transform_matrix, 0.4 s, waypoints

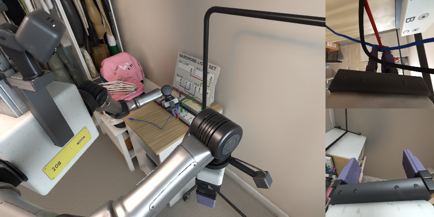R 603 12 496, 0 0 -100, 0 -100 0, 94. L 250 635 103, 50 -37 -79, 78 59 21, 12. Base. Camera 639 -239 937, -38 68 -63, 91 40 -12
right matrix: 1.000 0.000 0.000 0.603 0.000 -1.000 0.000 0.012 0.000 0.000 -1.000 0.496; gripper: 0.094
left matrix: -0.390 0.776 0.496 0.250 0.714 0.595 -0.370 0.635 -0.582 0.210 -0.786 0.103; gripper: 0.012
base: 0.000 0.000 0.000

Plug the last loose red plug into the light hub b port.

right matrix: 1.000 0.000 0.000 0.603 0.000 -1.000 0.000 0.013 0.000 0.000 -1.000 0.496
left matrix: -0.213 0.910 0.356 0.260 0.946 0.283 -0.157 0.653 -0.243 0.304 -0.921 0.118; gripper: 0.000
